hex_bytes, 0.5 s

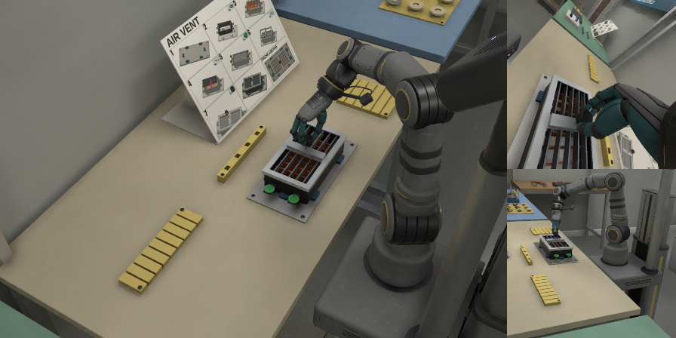R 110 949 1034, -8 100 -4, -87 -9 -49, 21, tips 14 20 104, 20 54 105, 5 53 105. Base. Camera 1922, -1 71 70, 100 2 0

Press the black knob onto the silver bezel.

7FA8068298137FA7FFEE4800800800800800800800800800800800800
